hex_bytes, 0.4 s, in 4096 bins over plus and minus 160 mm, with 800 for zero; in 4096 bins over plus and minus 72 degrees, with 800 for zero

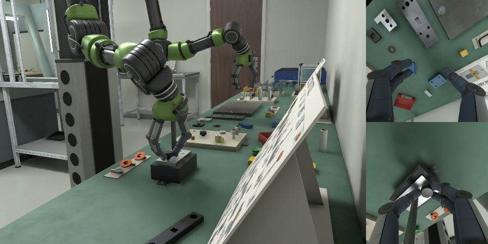R -44 242 713, -9 99 7, -89 -5 -46, 19, tips 0 -20 144, 12 16 146, -12 15 146. L 272 148 1321, 0 100 0, 90 0 44, 60, tips 0 39 146, 12 -38 146, -12 -38 146. Base. Camera 313, -1 23 97, 100 3 0

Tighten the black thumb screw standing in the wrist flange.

80980C7E986C7C4C39FF180089D7BC8007767CC8007767C9800800800800800800869800800800800800800800800800800800800
